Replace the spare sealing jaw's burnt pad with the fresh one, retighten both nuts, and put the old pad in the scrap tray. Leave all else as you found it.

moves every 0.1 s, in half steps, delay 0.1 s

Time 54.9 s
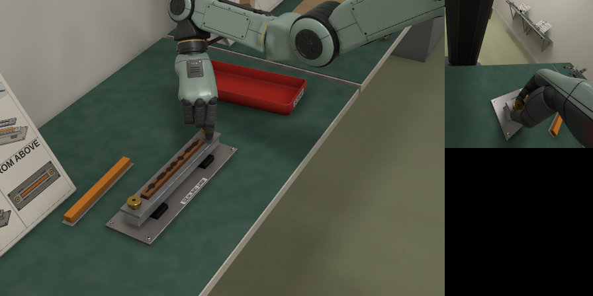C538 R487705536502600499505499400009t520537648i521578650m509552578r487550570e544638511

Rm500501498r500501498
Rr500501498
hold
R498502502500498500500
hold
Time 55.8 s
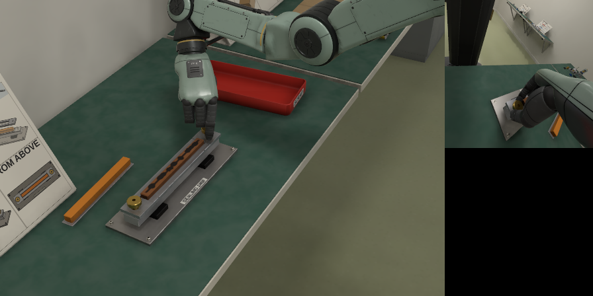C538 R487705536502600499506499400010t520537648i521578650m509553576r487551567e543637511

hold
Rt501510497i502489497m500501499r500501500
Rt500505499i501495499
Rt500499500i500501500m500499500r500499500
Rm500499501r500499500
Rt500499500
Rt500499500i500501500
Rt500498500i500502500
Rt500494500i499505500m500500502r500500502
Rt500491500i499509499m500499507r500499506
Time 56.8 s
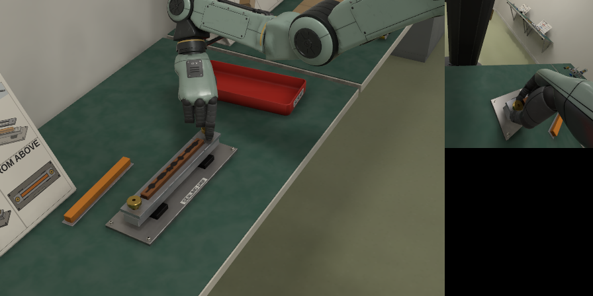C538 R487705536502600499506499400015t520533649i520582650m509553577r487551568e543637511

Rt500492500i499510499m500499508r500499506
Ri499505499m499499508r500499507
Ri500499500m499500506r500499506
Rr500499505
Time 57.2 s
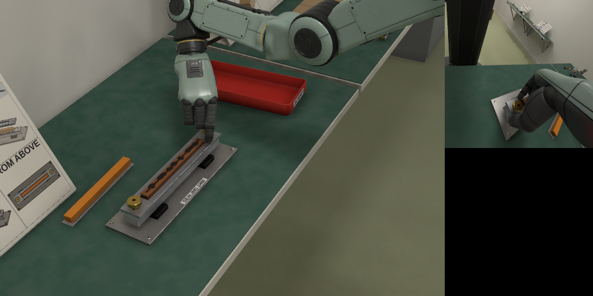C538 R487705536502600499506499400026t520526649i519590649m508552587r487549576e543637511

Rr500499503
R498500502m500501502
R498500502502500500500r500500501
hold
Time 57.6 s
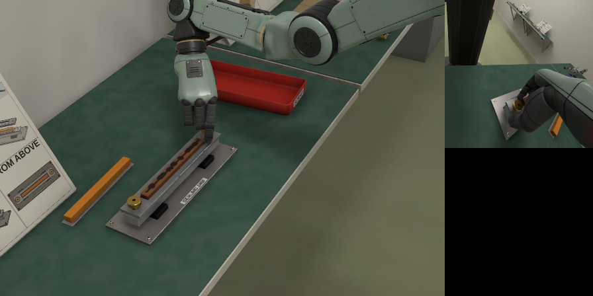C538 R487705536502600500506499400026t520525649i520588650m508552589r487548579e543637512

hold
hold
R500498500
R500490500e498490500
R500482500e498480500
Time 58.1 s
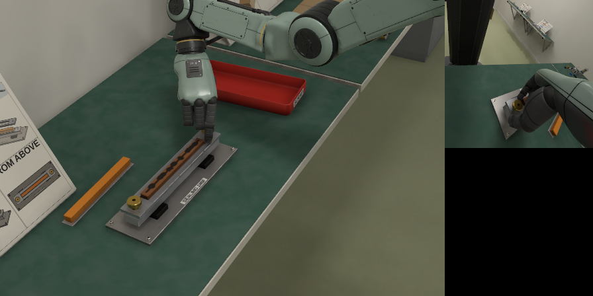C538 R487704536502600500506500400026t520525649i520588650m508553589r487548580e543637511

R500484500
hold
hold
hold
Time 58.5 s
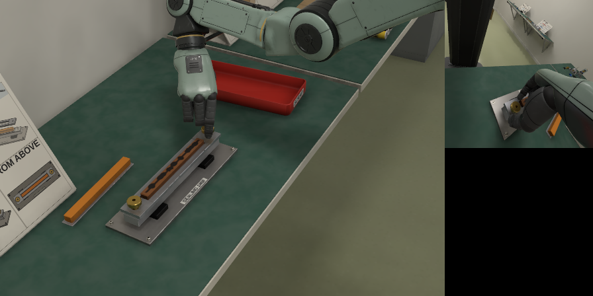C538 R487702536502600500506500400026t520525649i520588650m508553589r487548580e543635511

R500498500
hold
R500500500500504500500
R500500500500518500500
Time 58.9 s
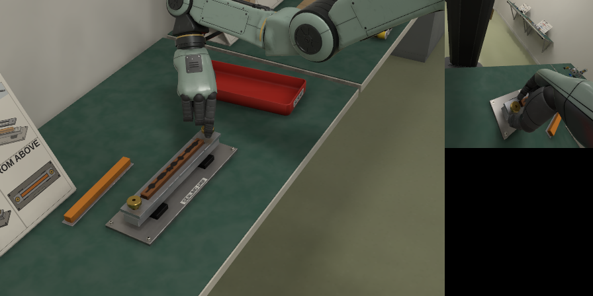C538 R487702536502600500505500400026t520525649i520588650m508553589r487548580e543635511

R500500500500534500500
R502500500500550500500
R502500500502562500500
R502500498502572500500
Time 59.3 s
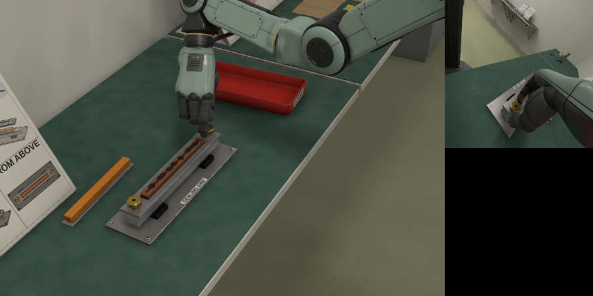C538 R487702536502600500469501405026t520525649i520588650m508553589r487548580e552645508

R500502498502580500500
R500502500502584500500
R500500498502584502500
R502500498502584502500
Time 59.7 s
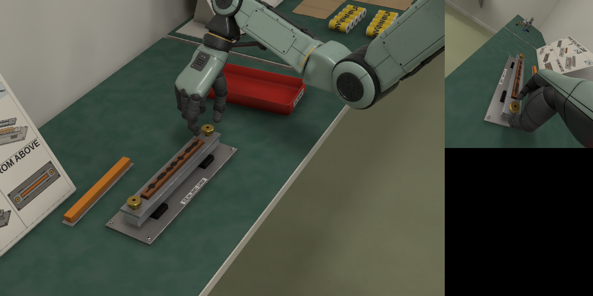C538 R487702536503600500419502441026t520525649i520588650m508553589r487548580e566658498

R502502500502584500500
R500502500502580500500
R498502500504574500500
R498502500504572500500
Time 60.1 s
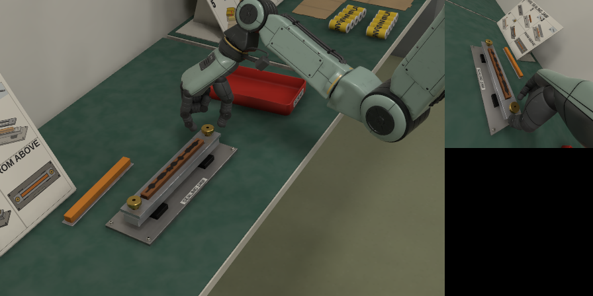C538 R487702536503600499400503498026t520525649i520588650m508553589r487548580e576666485

R500502500504570500500
R500502500504568500500
R500500500504566500500
R500500500502564500500
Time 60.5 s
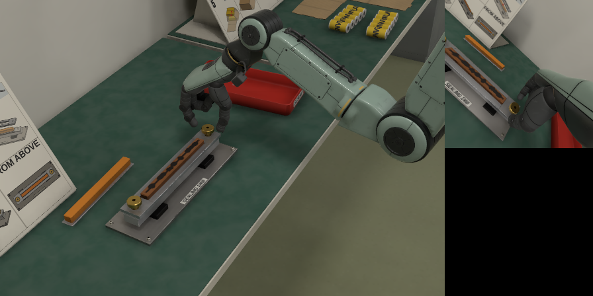C538 R487702536502600499413502549026t520525649i520588650m508553589r487548580e580669477

R500500500502564498500
R500502500504566498500
R498502498504566498500
R498500498502566498500
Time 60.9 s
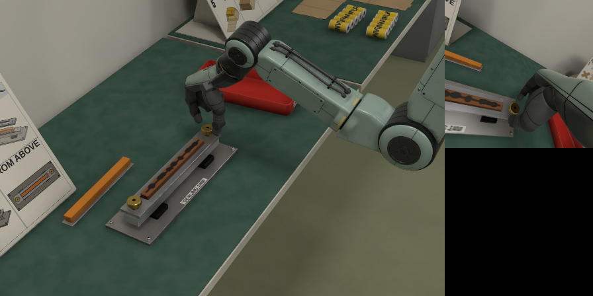C538 R487702535501600499448501585026t520525649i520588650m508553590r487548580e578669473

R500500500502560498500
R500500502502552496500
R500502500502542496500
R498500500502530498500
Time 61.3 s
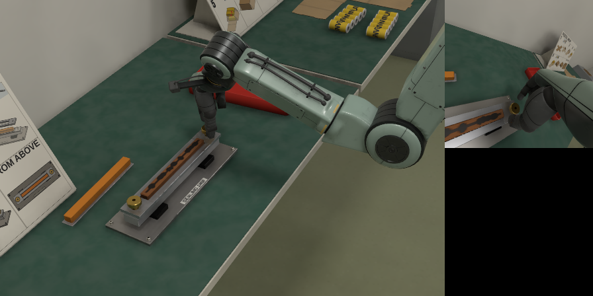C538 R487702536502600500486501599026t520525649i520588650m508553590r487548580e571667474

hold
hold
hold
R500502500i500498500
R500506500t500503500m500500499
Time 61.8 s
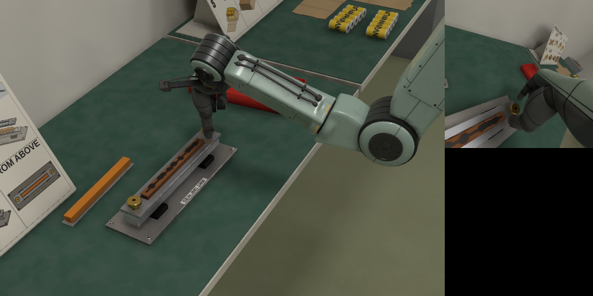C538 R487702536502600500492500600026t520525649i520588650m508553590r487548580e570667474

R502510498500500502500t500501500i499500500m500500501
R502512498t500502500i500497500m500500501
R502510498t500503500m500500499r500500499
R500508500500500502500t499500500i500499500m500501500r500500501
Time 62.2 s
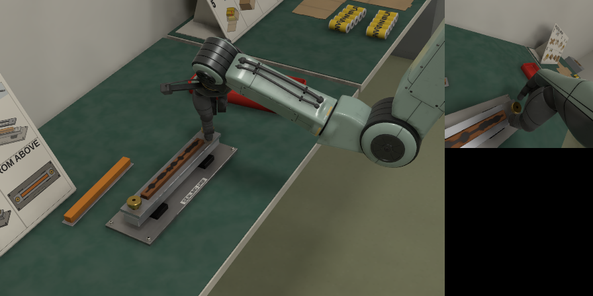C538 R487704535501600500492500600023t520527649i520587650m508552590r487548580e571667473

R500504500t499500500i499500500m500501500r500500501
Rt500504499i500496499m500500499r500500499
Rt501507499i501492499m500500496r500500496
hold
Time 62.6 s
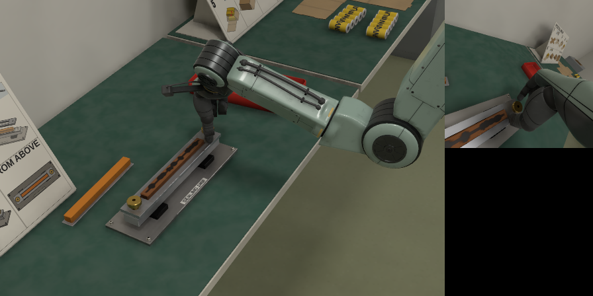C538 R487705535500600500492500600020t520530648i520584649m508553588r487549579e571667473

Rt500498501i500502501m500500502r500500501
R500500500t499496501i499501501r500500503
Ri500498501
Ri501492500
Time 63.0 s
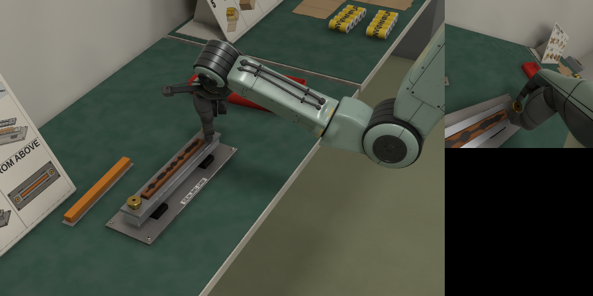C538 R487705535500600500492500600018t520530649i520582650m508552589r487548579e571667473

Rt500502500i500498500
Rt500510498i500494498m500500499r500500499
Rt501518496i502487496m500500496r500500496
Rt501519495i502484495
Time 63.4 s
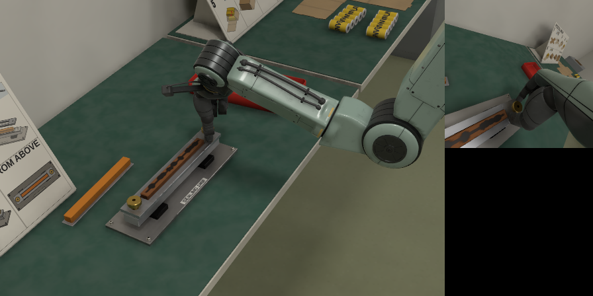C538 R487705535500600500492500600013t520533648i521577650m508553589r487549579e571667473

Rt501514497i501489497m500500496r500500496
Rt501510498i501492498m500500496r500500497
Rm500500496r500500497
Rm500500496r500501497
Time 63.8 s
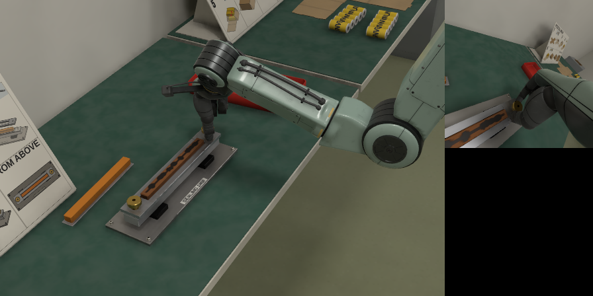C538 R487705535500600500491500600011t519534648i521576649m508553583r487549574e571667473

Rm500500496r500501497
R500500500500492500500
R500500500500482500500t502510498m500500497r500501497
R502500500500472500500
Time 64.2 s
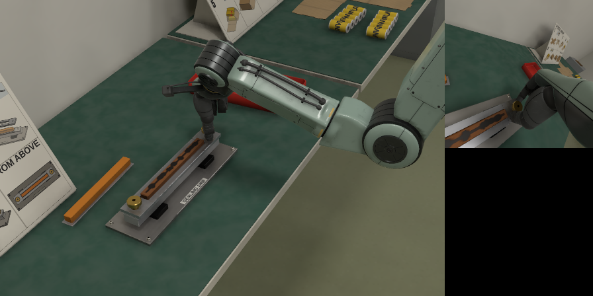C538 R487705535501600500487500599011t519534648i521576649m508553579r487550571e573668473

R502502500500462500500m500501497r500501498
R500502500500456500500r500501498
R500502500498452500500t499512497i501489497
R500502500498450502500t499514496i502486496
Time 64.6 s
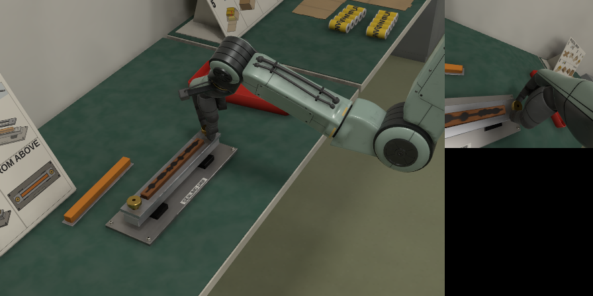C538 R487705535501600500458500591011t521535648i521576649m508554576r487551568e578670473

R500502500500450502500t500517495i503484495
R500502500500450500500t500519494i503482494
R500502500498450500500t501521493i504479493
R500502500498450502500t501522493i504478492
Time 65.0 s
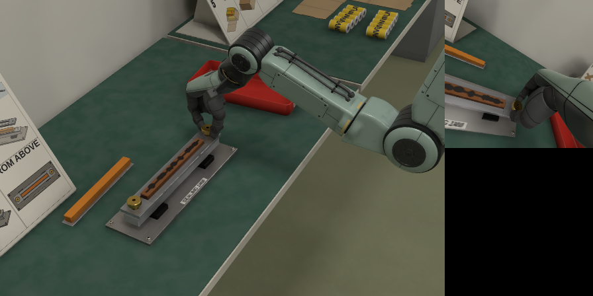C538 R487705535501600500427501568010t521536648i521576649m508554576r487551567e582670474

R500502500500452502500
R500502500500452500500
R500502500498450500500
R500502500498450500500
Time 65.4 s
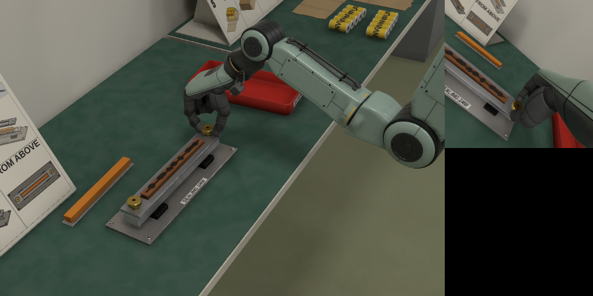C538 R487705535500600500407500536010t521536648i522576649m508554576r487551567e581669478

R500502500498450500500
R500502500498450500500
R500500498500450500500
R502502498500450500500
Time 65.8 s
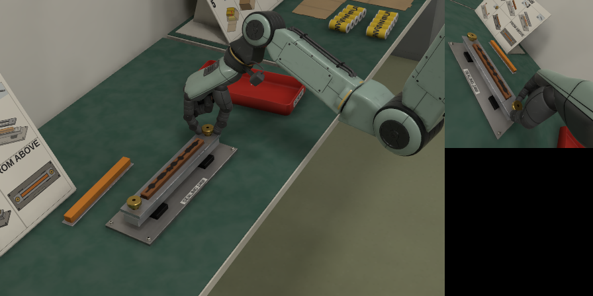C538 R487705535500600500400500499010t520536648i522576649m508554576r487551567e578667485

R502502500498450498500t501519494i502481494r500501500
R502502500498454498500t501516495i502485495
R502502500498460500500t501518494i502482494
R502502500500470500500t502521494i504479493
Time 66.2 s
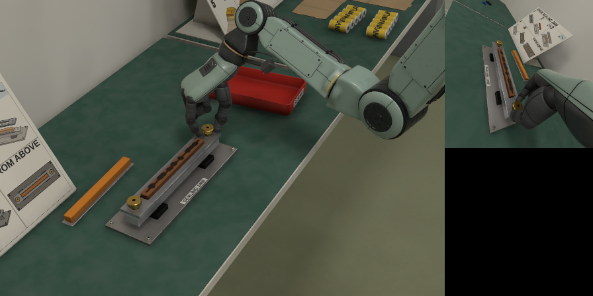C538 R487705535500600500407500463010t520536648i521576649m508554575r487552567e572663492

R502502500500478498500t502521493i504477492
R502502500500488498500t501519494i503480493
Rt502521493i504477492
hold
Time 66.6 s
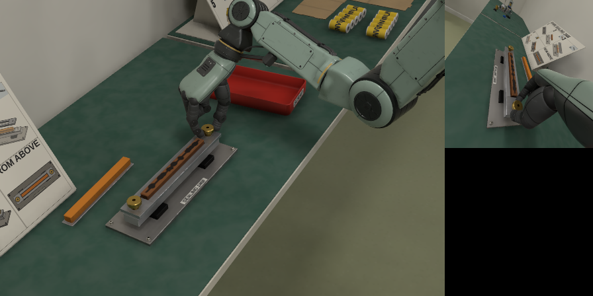C538 R487705535500600500413500450010t520537648i521577649m508554575r487552567e570661495

Ri504477492
hold
hold
R500500500500500500500
hold
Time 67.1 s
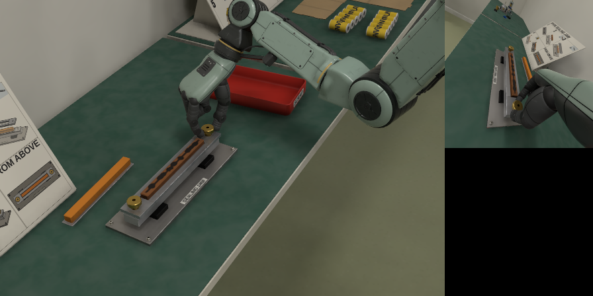C538 R487705535500600500413500450010t520537648i521576649m508554575r487552567e570661495

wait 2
Rt501513496i502486496
Rt500502500i500498500
Rt500499500i500501500
hold
Rt500500499i500500499
Rt500499500i500501500
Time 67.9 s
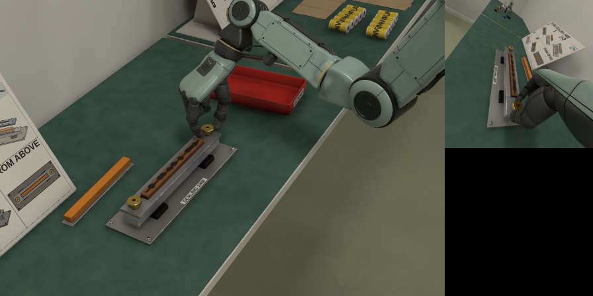C538 R487705535500600500413500450013t520534648i521579649m508554576r487552567e570661495

Rt500496500i499504500
Rt500493500i499507500m500499506r500498505
Rt500494500i499508500m500498509r500498506
Rt500496501m500499510r500499506
R500500500500506500500i499506501m500500507r500499506
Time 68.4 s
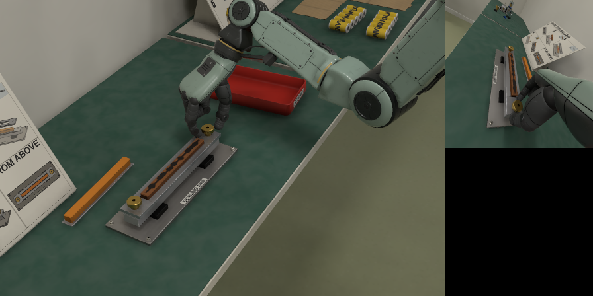C538 R487705535500600500413500450021t519528648i520584649m508552582r487550572e570661495

R500500498500520500500m500500503r500499506
R500500498500536498500m500500503r500498505
R500502500500552498500
R500502500500564500500
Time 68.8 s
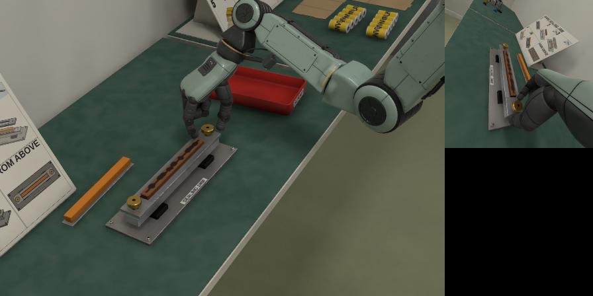C538 R487705535501600499405501469024t519527649i519589650m508552588r487549579e574664489

R502502500502570500500i500499500
R500502500502570500500
R498500500502568500500i500496500
R500500500502564500500
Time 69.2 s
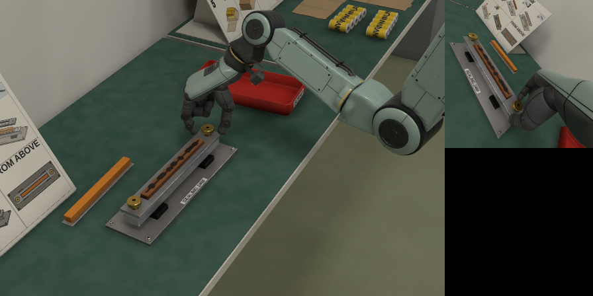C538 R487705535501600499402501520024t519527649i519588650m508552589r487548579e581669479

R500500500502562500500
R500500500502564500500
R498500500502564498500
R498500500502562498500
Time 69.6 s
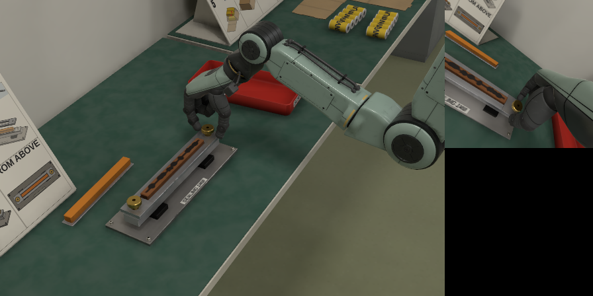C538 R487705535500600499423501564023t519527649i519586650m508552589r487548579e582670474

R498498500502564498500
R500498500502566498500
R500500500502566498500
R500500498500566498500
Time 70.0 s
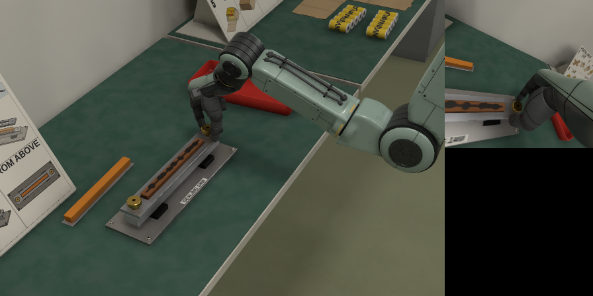C538 R487705535500600499463501593023t519527649i519586650m508552589r487548579e576669473

R498498500500556500500
R496498500502540500500
R496498500500522498500t504503500
Rt507503500
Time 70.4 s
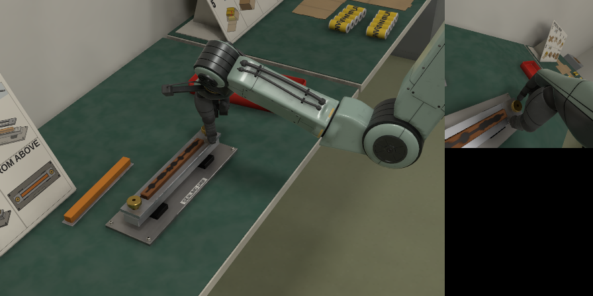C538 R487705535500600500499500600025t514525649i519586650m508552589r487548579e570667473

R496498502t508504500
Rt507504500i500498500
R496498502t506503500i501494500
Rt505503500i501491500
